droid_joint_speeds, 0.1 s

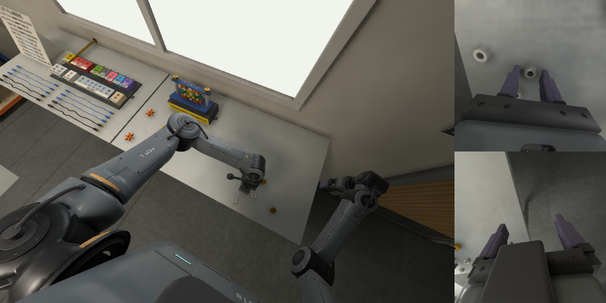R joints 19 5 15 81 -2 -100 -15, 526 -384 101, 0 0 -100, 0 -100 0, 94. L joints 65 7 -110 83 -64 -22 77, 361 -3 26, 0 0 -100, 100 1 0, 39. Torso joints 542. Base. Head 28 69. Camera 210 26 850, 32 17 -93, 46 -89 0

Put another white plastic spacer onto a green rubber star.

[0.00, 0.00, 0.00, 0.00, 0.00, 0.00, 0.00, 0.00, -0.05, -0.03, -0.02, -0.09, 0.06, 0.00, -0.06, 0.71, 0.000, 0.000, 0.000, 0.00, 0.00, 0.00]
